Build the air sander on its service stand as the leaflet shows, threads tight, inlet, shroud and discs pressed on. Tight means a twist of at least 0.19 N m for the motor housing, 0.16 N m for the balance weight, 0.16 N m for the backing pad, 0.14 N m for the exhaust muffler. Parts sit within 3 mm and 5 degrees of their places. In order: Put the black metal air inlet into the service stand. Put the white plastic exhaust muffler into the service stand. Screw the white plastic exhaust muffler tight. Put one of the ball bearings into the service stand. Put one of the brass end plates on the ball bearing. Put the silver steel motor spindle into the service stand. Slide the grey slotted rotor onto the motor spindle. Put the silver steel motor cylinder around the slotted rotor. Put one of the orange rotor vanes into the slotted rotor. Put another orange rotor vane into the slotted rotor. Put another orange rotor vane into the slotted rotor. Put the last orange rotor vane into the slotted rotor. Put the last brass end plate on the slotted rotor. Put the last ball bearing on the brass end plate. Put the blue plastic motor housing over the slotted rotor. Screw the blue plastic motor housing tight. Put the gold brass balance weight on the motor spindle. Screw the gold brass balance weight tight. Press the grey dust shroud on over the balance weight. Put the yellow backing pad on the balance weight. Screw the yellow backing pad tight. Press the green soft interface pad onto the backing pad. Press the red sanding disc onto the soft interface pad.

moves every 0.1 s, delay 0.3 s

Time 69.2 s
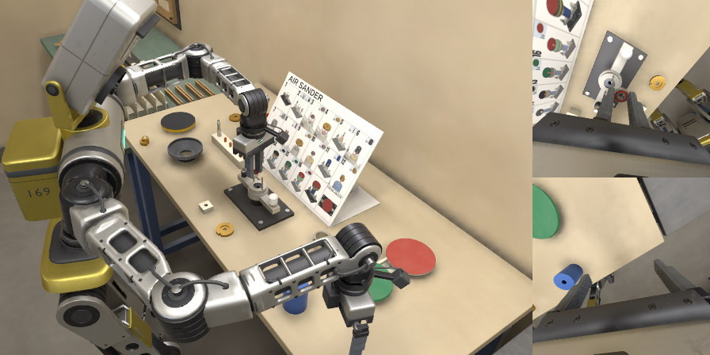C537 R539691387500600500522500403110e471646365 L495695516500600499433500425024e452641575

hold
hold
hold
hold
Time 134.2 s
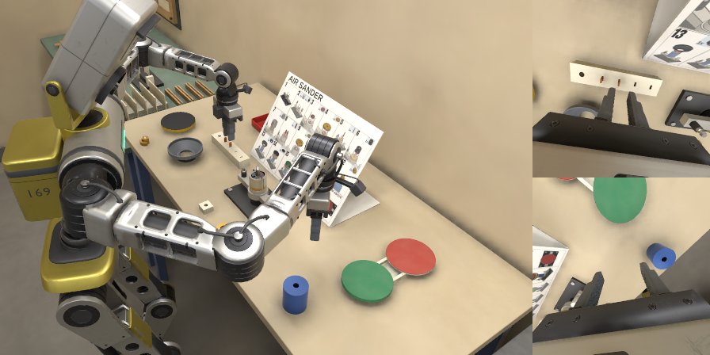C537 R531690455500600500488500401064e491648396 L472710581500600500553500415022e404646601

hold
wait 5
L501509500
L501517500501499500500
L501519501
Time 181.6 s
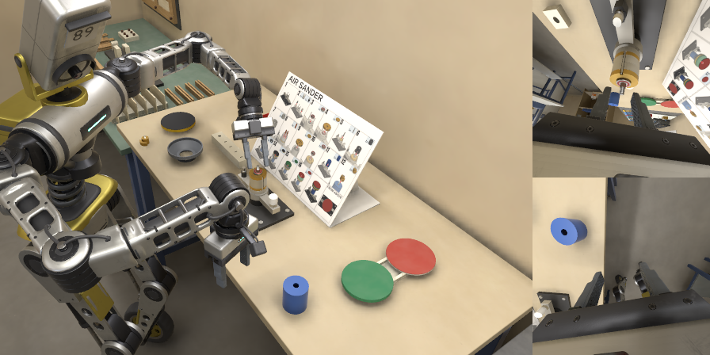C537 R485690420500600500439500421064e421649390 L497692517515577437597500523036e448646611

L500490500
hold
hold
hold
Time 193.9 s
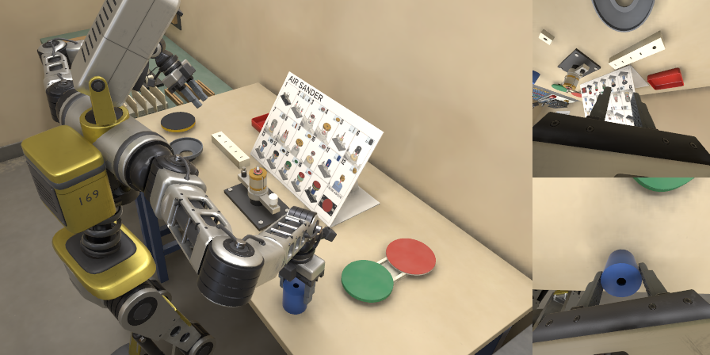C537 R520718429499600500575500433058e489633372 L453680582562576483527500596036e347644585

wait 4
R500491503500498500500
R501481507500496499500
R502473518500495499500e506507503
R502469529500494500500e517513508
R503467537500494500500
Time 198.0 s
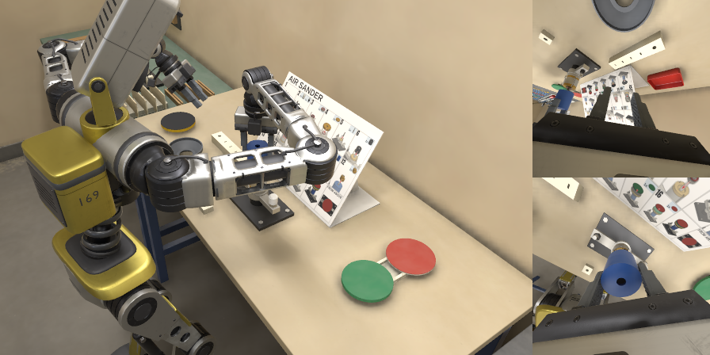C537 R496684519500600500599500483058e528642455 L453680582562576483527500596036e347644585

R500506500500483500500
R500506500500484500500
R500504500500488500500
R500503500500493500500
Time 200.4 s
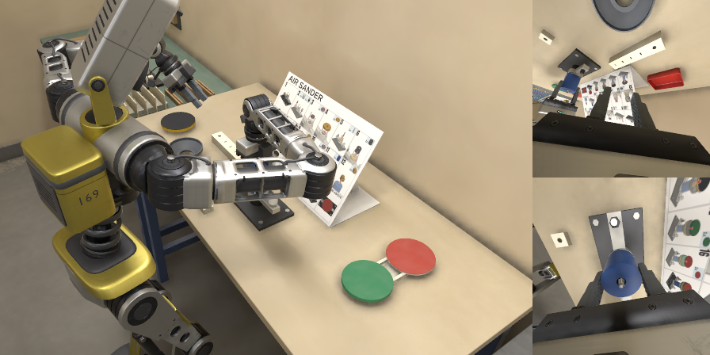C537 R496702519500600500578500562058e528651454 L453680582562576483527500596036e347644585

R500501500500551500500
R500501500500551500500e500501500
R500501500500551500500
R500501500500552500500
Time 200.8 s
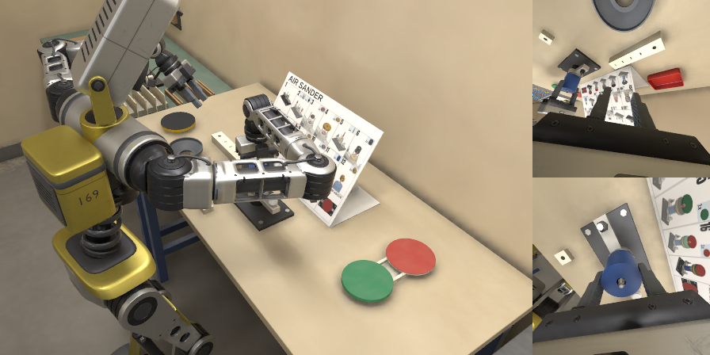C537 R496702519500600500598500518058e528652454 L453680582562576483527500596036e347644585

R500501500500552500500
R500501500500551500500
R500501500500551500500e499501502
R499501500500552500500
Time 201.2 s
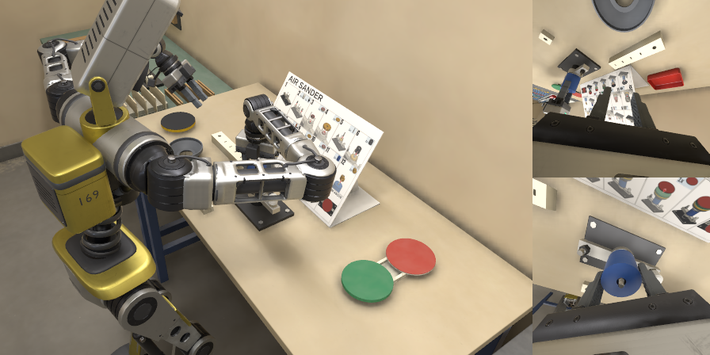C537 R496702519500600500589500454058e528652454 L453680582562576483527500596036e347644585

R499501500500552500500
R499501500499551500500
R499501500499551500500
R499501500499551500500e500501500
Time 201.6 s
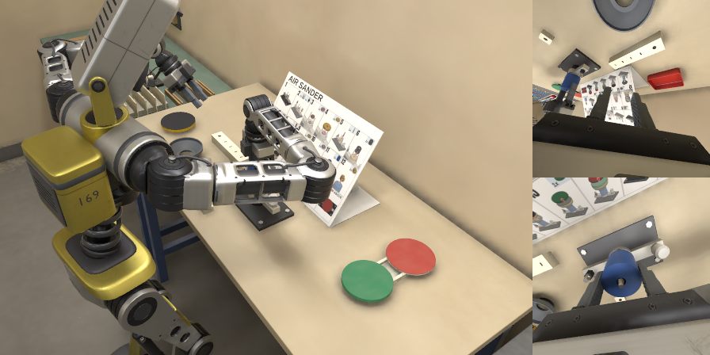C537 R497702519500600500532500405058e527653454 L453680582562576483527500596036e347644585

R499501500499551500500
R499501500499548500500
R499501500499530500500
R499501500499511500500
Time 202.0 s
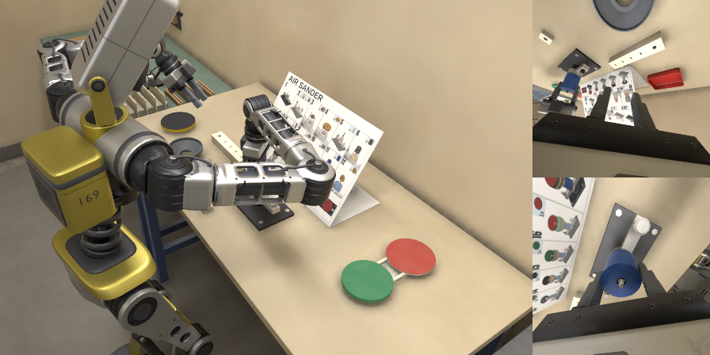C537 R497702519500600500459500409058e527655454 L453680582562576483527500596036e347644585

hold
hold
R500500500500500500500
hold
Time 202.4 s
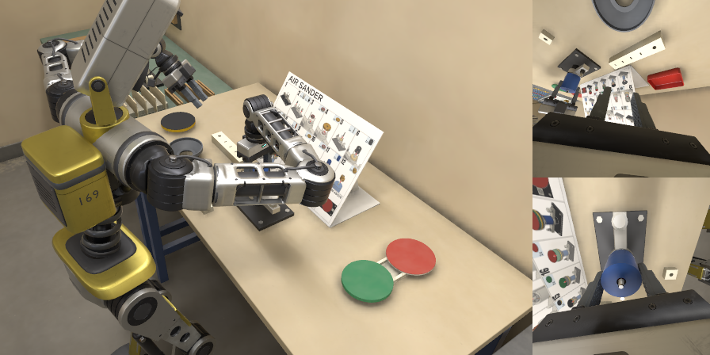C537 R497702519500600500429500430058e527656454 L453680582562576483527500596036e347644585

hold
hold
R500500500500500500513
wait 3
R500500500500498500500
R500500500499481500500
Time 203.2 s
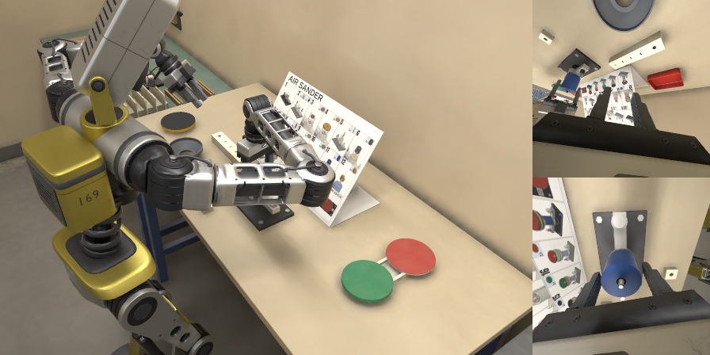C537 R496702519500600500428500430071e527656454 L453680582562576483527500596036e347644585

R500501500499459500500
R499501501500448500500
R499500500500445501500
R500500500500445501500e501493500
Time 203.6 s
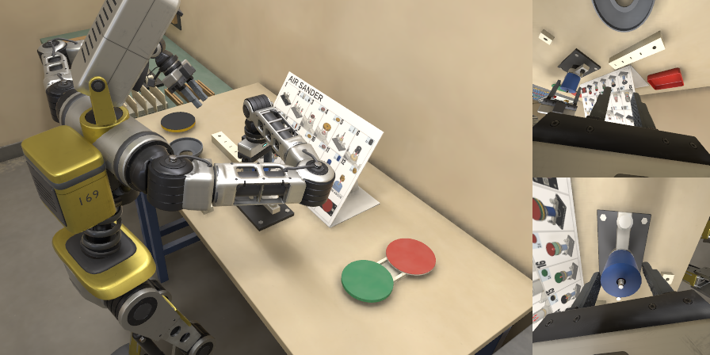C537 R497702518500600500444500417071e527656454 L453680582562576483527500596036e347644585

R501500500500445500500
R500500500500445500500
R500500500500445500500
R500500500500445501500
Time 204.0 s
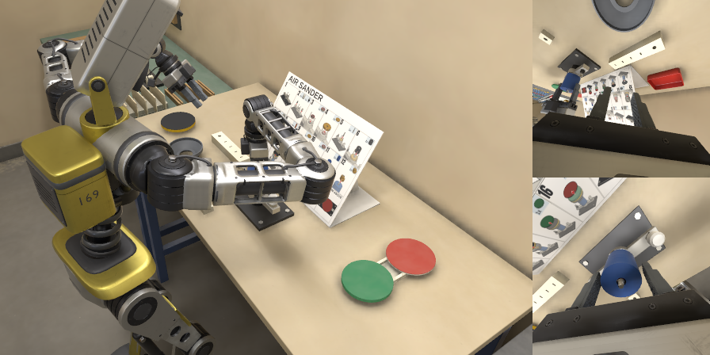C537 R496703519500600500521500402071e527654454 L453680582562576483527500596036e347644585

R500500500500444501500
R500500500500444500500
R500500500501445500500e501493499
R500500500500445500500
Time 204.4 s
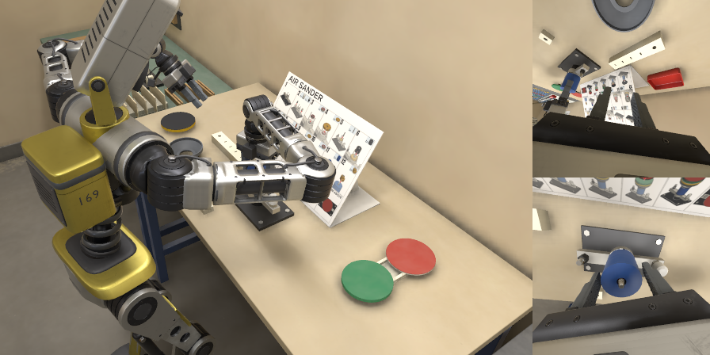C537 R496703519500600500586500449071e527653454 L453680582562576483527500596036e347644585

R500500500500445500500
R500500500500445500500
R500500500500445500500
R500500500500445500500
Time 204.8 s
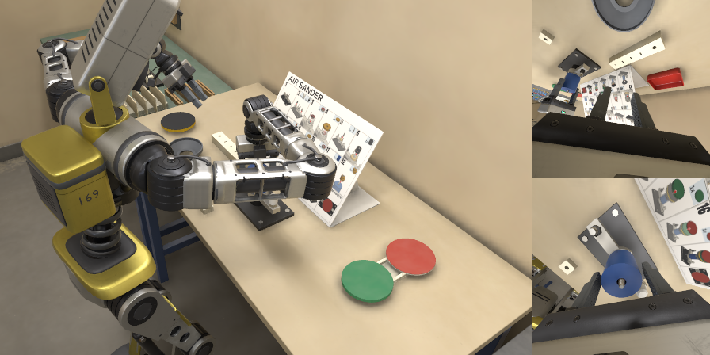C537 R496703519500600500596500529071e528651454 L453680582562576483527500596036e347644585

R500500500500445500500
R500500500500445500500e501495499
R500500500500445500500
R500500500500445500500
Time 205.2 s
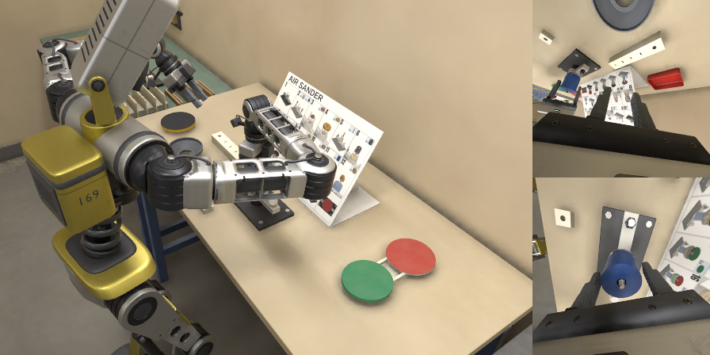C537 R496703519500600500535500594071e528651454 L453680582562576483527500596036e347644585

R500500500500445501500
R500500500500444501500
R501500500500445500500e500495501
R500500500500445500500
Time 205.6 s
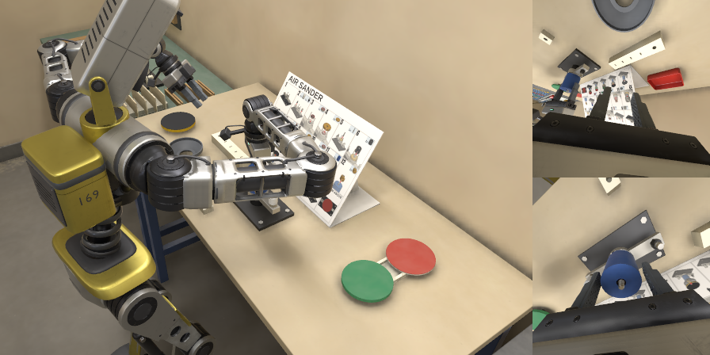C537 R496703519500600500465500594071e528650454 L453680582562576483527500596036e347644585

R500499500500445500500
R500500500500445500500
R500500500501446501500
R500500500500463501500
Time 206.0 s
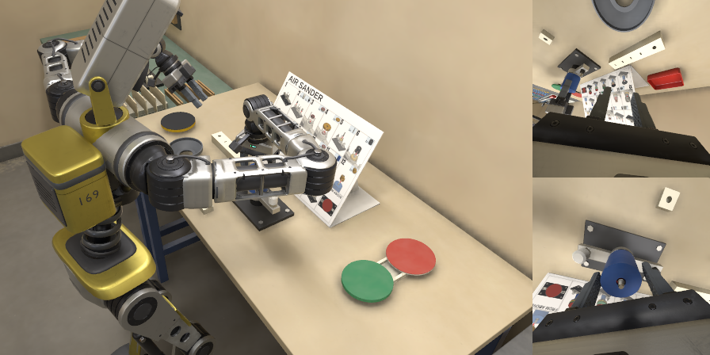C537 R496703519500600499407500538071e528649454 L453680582562576483527500596036e347644585

R500500500500485500500
hold
hold
R500500500500500500460
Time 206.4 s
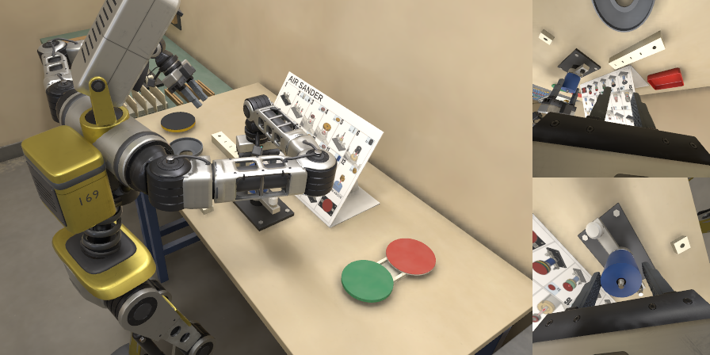C537 R496703519500600500403500475071e528649454 L453680582562576483527500596036e347644585

R500500500500500500460
R500500500500500500460
R500500500500500500490
R500500500500502500490
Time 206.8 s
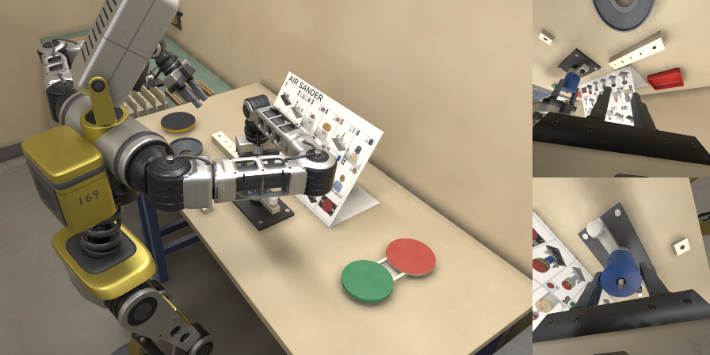C537 R496703519500600500403500475058e528649454 L453680582562576483527500596036e347644585

R500500500500519500490
R500500500500540500500e500498500
R500500500500552500500
R500500500500555500500
R500500500500555500500
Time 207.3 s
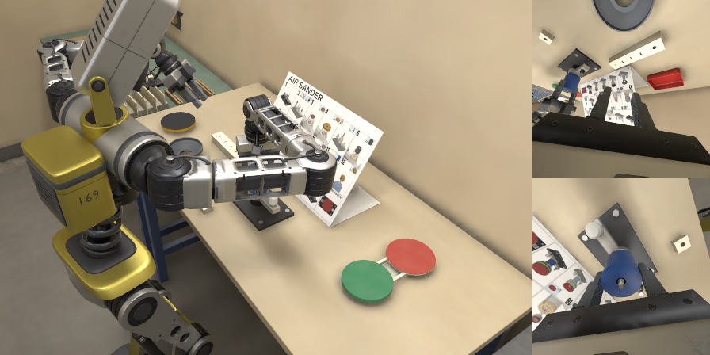C537 R496703519500600500401500486058e528649454 L453680582562576483527500596036e347644585

R500500500500555500500
R500500500500555500500e500500500
R500500500500556500500
R499500500499556500500
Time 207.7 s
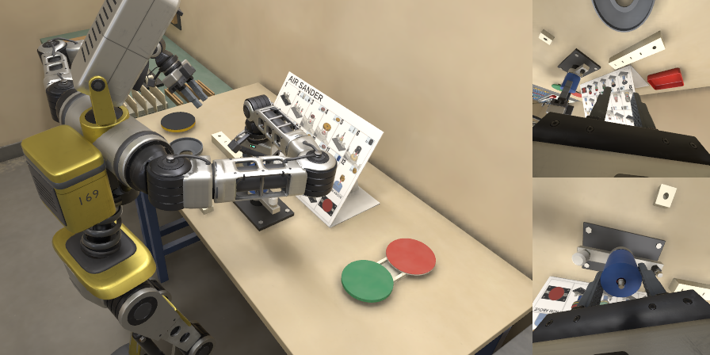C537 R496703519500600500420500560058e528649454 L453680582562576483527500596036e347644585

R499500500499555500500
R499500500499555500500
R499500500499555500500e500499501
R499500500499555500500
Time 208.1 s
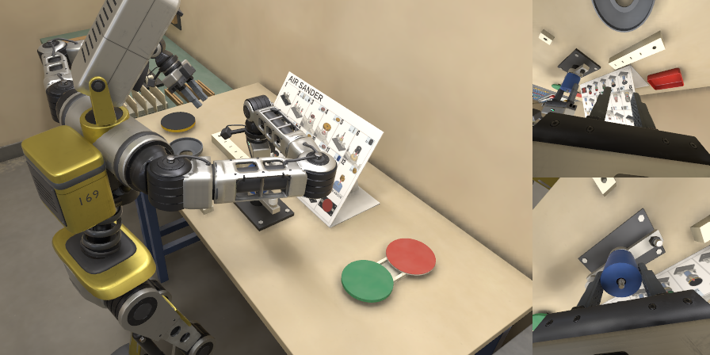C537 R497703519500600501501500600058e528651453 L453680582562576483527500596036e347644585

R499500500499555500500
R499500500499555500500
R499500500499556500500
R500500500499556500500
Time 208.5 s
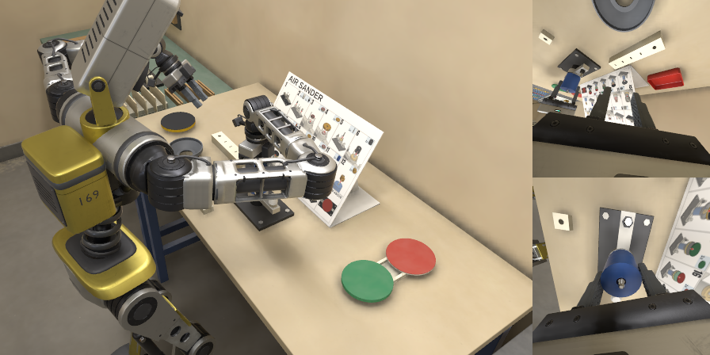C537 R497703519500600501566500575058e528651453 L453680582562576483527500596036e347644585

R500500500499555500500e500500501
R500500500499555500500
R500500500499555500500
R500500500500555500500
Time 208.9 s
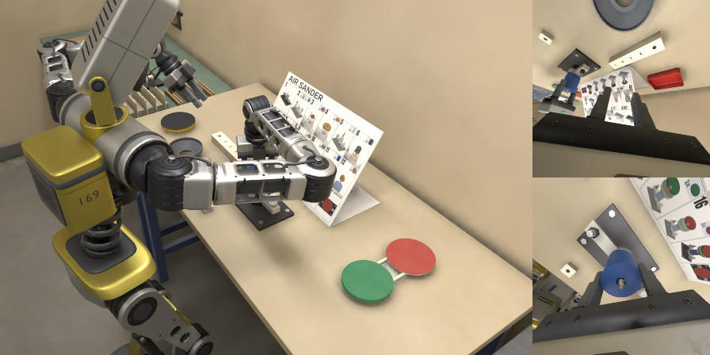C537 R496703519500600501600500502058e528653453 L453680582562576483527500596036e347644585

R500500500500556500500
R500500500500556501500e499502501
R500500500500555500500
R500500500500555500500
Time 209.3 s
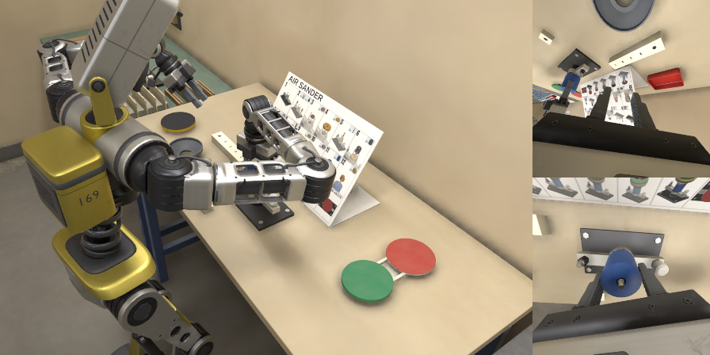C537 R496703519500600500562500422058e527654454 L453680582562576483527500596036e347644585

R500500500500555500500
R500500500500555500500e500503499
R500500500500554500500
R500500500500537500500
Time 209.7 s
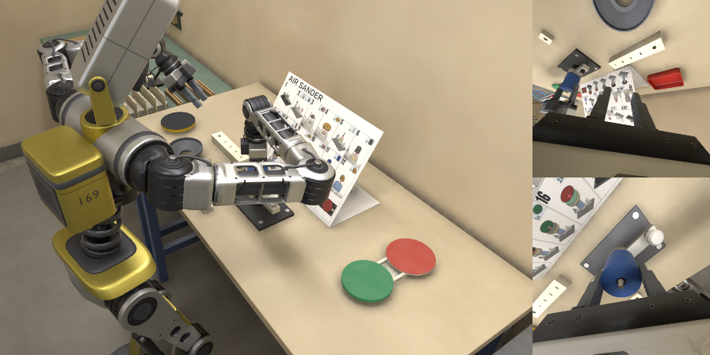C537 R496703519500600500495500400058e527655454 L453680582562576483527500596036e347644585

R500500500500515500500
R500500500500503500500
hold
R500500500500500500513
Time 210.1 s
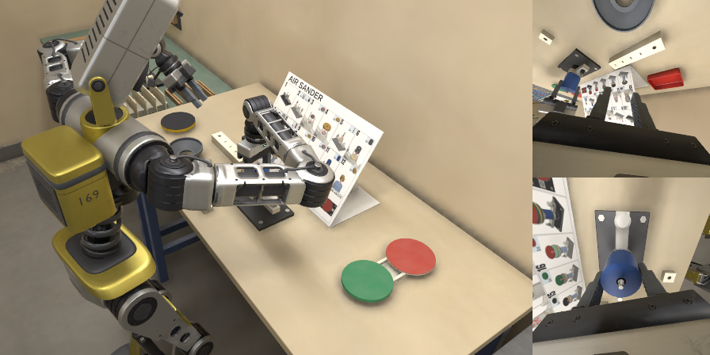C537 R496703519500600500431500428058e527657454 L453680582562576483527500596036e347644585

hold
hold
hold
R500500500500499500500
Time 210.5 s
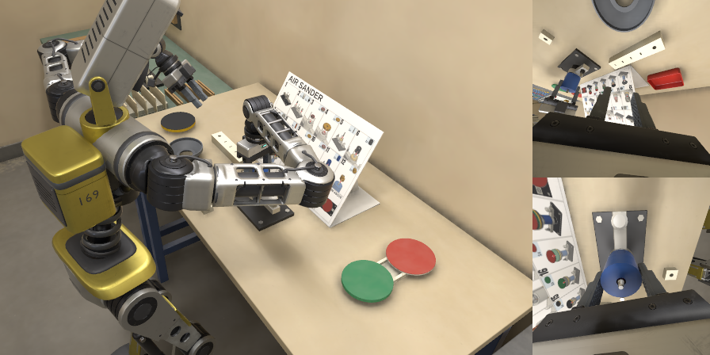C537 R496703519500600500429500430070e527657454 L453680582562576483527500596036e347644585

R500500500500482500500
R500500500500460500500e501494500
R500500500500448500500
R500500500500445501500
R500500500500444501500
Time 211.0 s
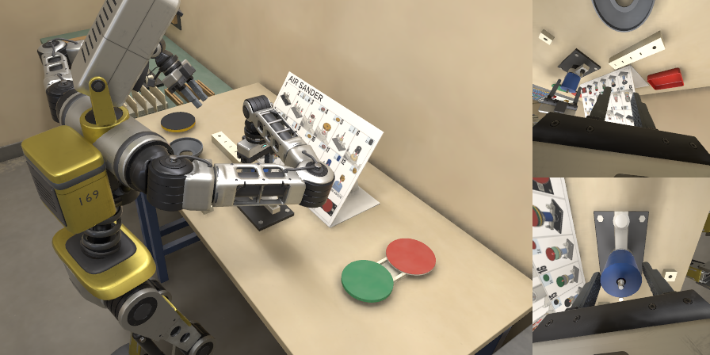C537 R496703519500600500437500423071e527657454 L453680582562576483527500596036e347644585

R500500500500445500500
R500500500500445500500
R500500500500445500500e501494500
R500500500500445500500
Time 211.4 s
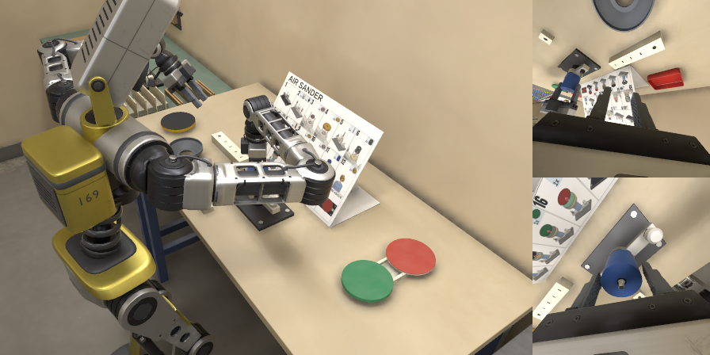C537 R496703519500600500511500401071e527655454 L453680582562576483527500596036e347644585

R500500500500445500500
R500500500500445500500
R500500500500445500500
R500500499500445500500e501494499
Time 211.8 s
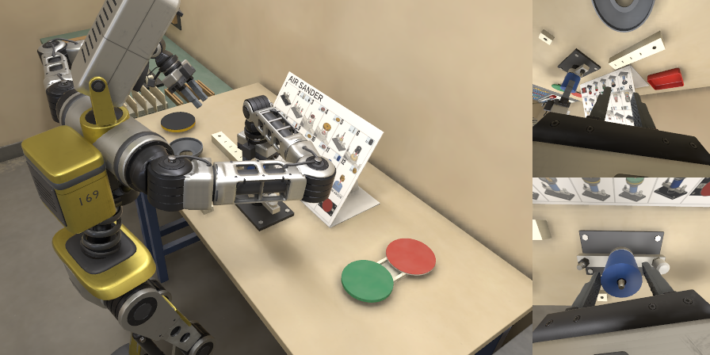C537 R496703519500600500580500440071e527653454 L453680582562576483527500596036e347644585

R500500500500445500500
R500500500500445500500
R500500500500444500500
R500500500500444500500
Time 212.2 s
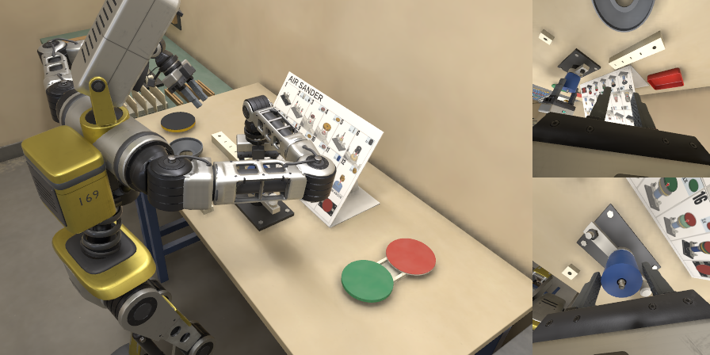C537 R496703519500600500598500518071e528652454 L453680582562576483527500596036e347644585

R500500500500445500500
R500500500500445500500e500495501
R500500500500445500500
R500500500500445500500
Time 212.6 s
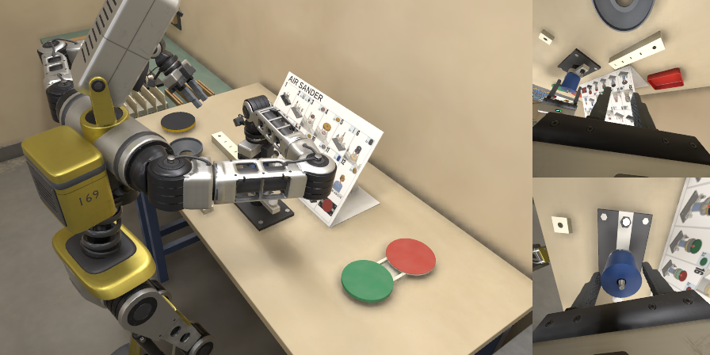C537 R496703519500600500553500585071e528651454 L453680582562576483527500596036e347644585

R500500500500445500500
R500500500500445500500
R500500500500445500500
R500500500500445500500e500495501
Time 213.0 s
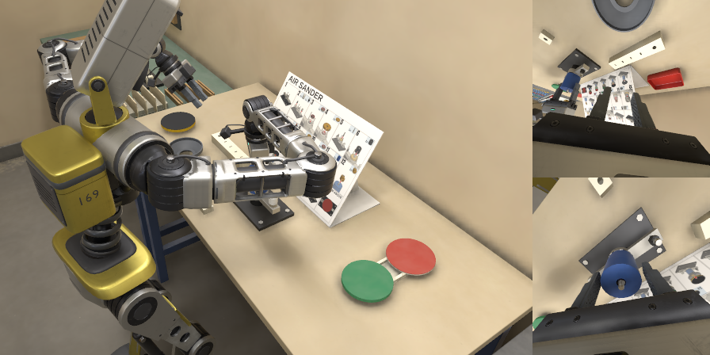C537 R496703519500600500465500594071e528650454 L453680582562576483527500596036e347644585

R501500500500445500500
R501500500500445501500
R500500500500446501500
R500500500500463500500
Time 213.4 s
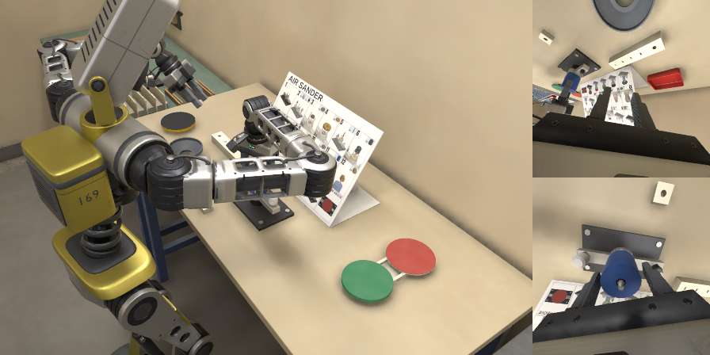C537 R496703519500600500408500538071e528648454 L453680582562576483527500596036e347644585

R499500500500485500500
hold
R500500500
R500500500500500500460
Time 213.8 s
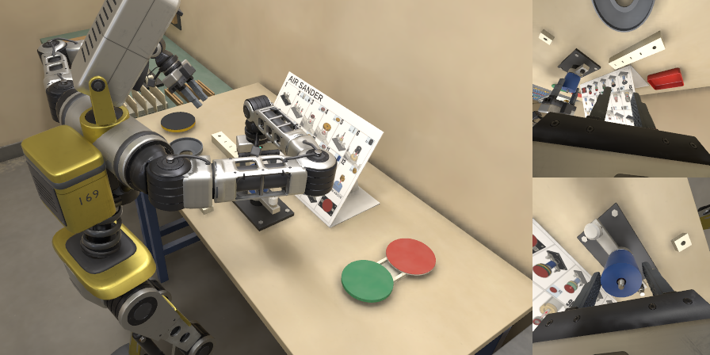C537 R496703519500600500402500478071e528649454 L453680582562576483527500596036e347644585

R500500500500500500460
R500500500500500500460
R500500500500500500490
R500500500500502500490
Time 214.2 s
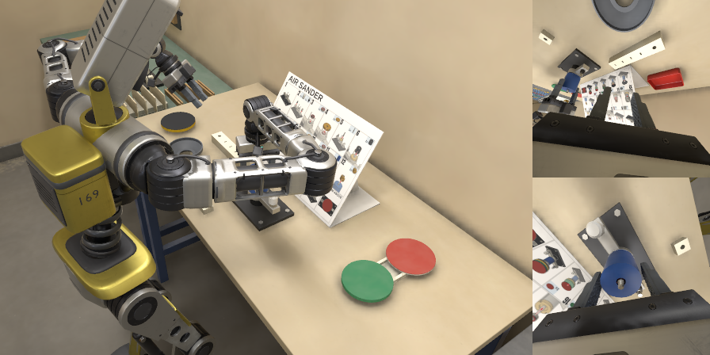C537 R496703519500600500403500475058e528649454 L453680582562576483527500596036e347644585

R500500500500519500490
R500500500500540500500e500499500
R500500500500552500500
R500500500500555500500
R500500500500555500500
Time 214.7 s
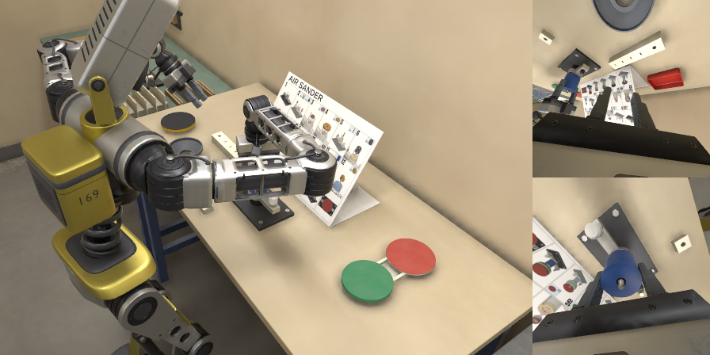C537 R496703519500600500401500486058e528649454 L453680582562576483527500596036e347644585

R500500500500555500500e500500500
R500500500500555500500
R500500500499556500500
R500500500499556500500
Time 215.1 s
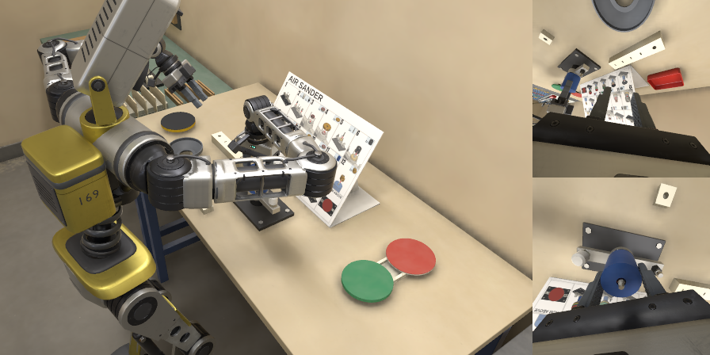C537 R496703519499600500421499561058e528650453 L453680582562576483527500596036e347644585

R499500500499555500500
R499500500499555500500e500499501
R499500500499555500500
R499500500499555500500
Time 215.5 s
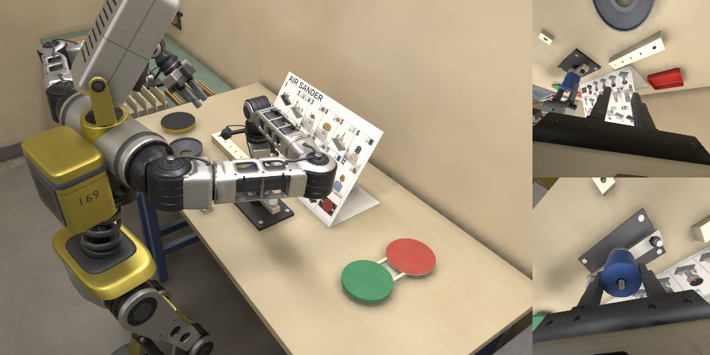C537 R496703519500600501501499600058e528651453 L453680582562576483527500596036e347644585

R500500500499555500500
R500500500499555500500
R500500500499556500500
R500500500499556500500e500501500
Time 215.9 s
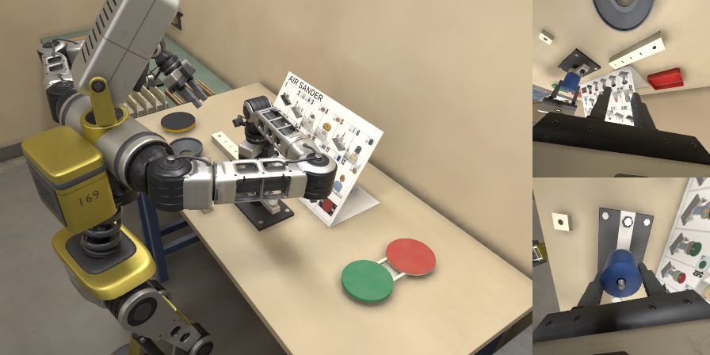C537 R496703519500600501566500575058e528651453 L453680582562576483527500596036e347644585

R500500500499555500500
R500500500499555500500
R500500500499555500500
R500500500499555501500e500501500
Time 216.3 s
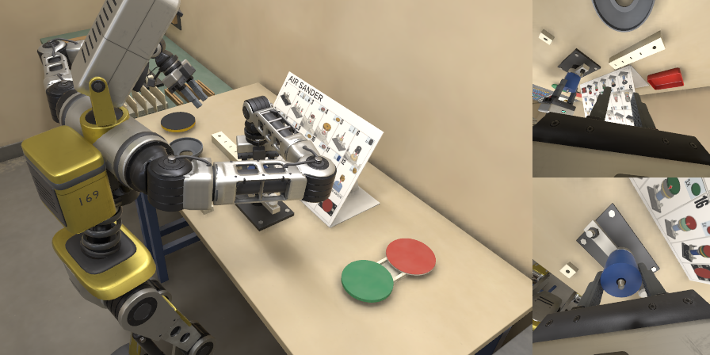C537 R496703519500600501600500502058e528652453 L453680582562576483527500596036e347644585

R500500500500556501500
R500500500500556500500
R500500500500555500500
R500500500500555500500
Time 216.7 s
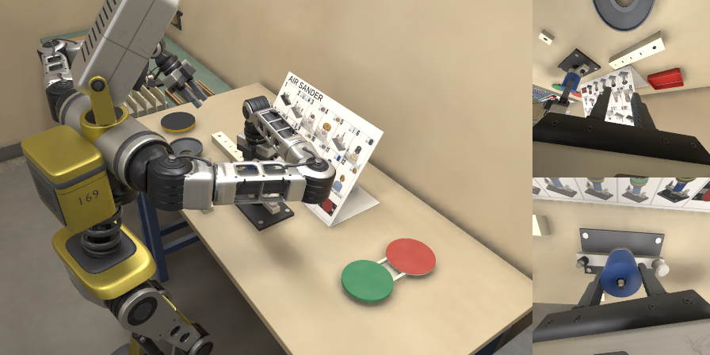C537 R496703519500600500562500422058e527654454 L453680582562576483527500596036e347644585

R500500500500555500500e500501500
R500500500500555500500
R500500500500554500500
R500500500500537500500
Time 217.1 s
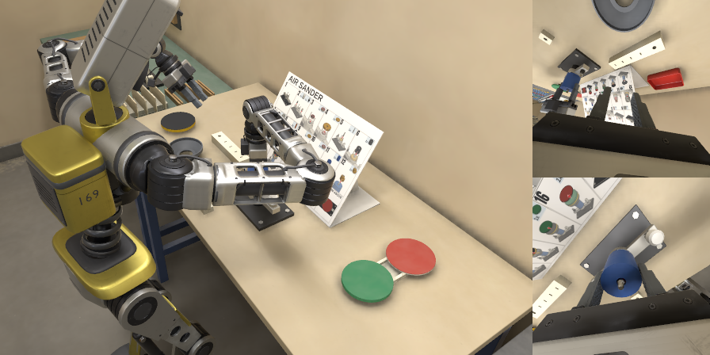C537 R496703519500600500495500400058e527656454 L453680582562576483527500596036e347644585

R500500500500515500500
hold
hold
R500500500500500500513
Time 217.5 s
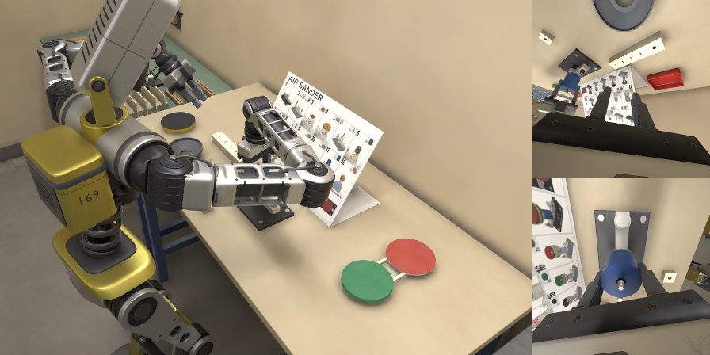C537 R496703519500600500431500428058e527657454 L453680582562576483527500596036e347644585

hold
hold
hold
R500500500500492500500
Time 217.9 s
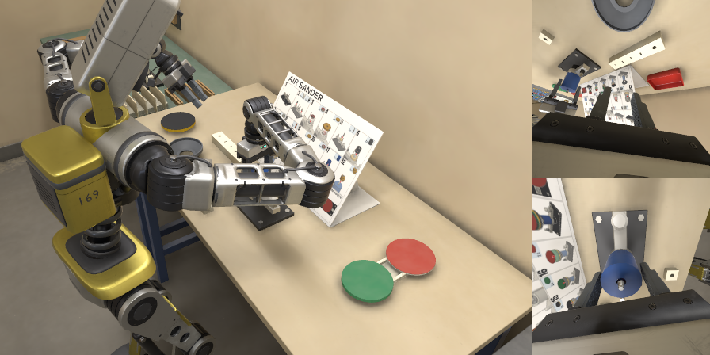C537 R496703519500600500429500430071e527657454 L453680582562576483527500596036e347644585

R500500500500472500500
R500500500500455500500
R500500500500449500500
R500500500500448500500e501494500
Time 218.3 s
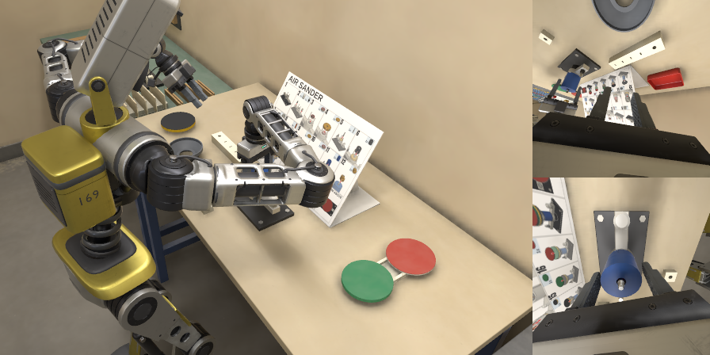C537 R496703519500600500436500423071e527657454 L453680582562576483527500596036e347644585

R500500500500448500500
R500500500500448500500
R500500500500448501500
R500500500500448501500
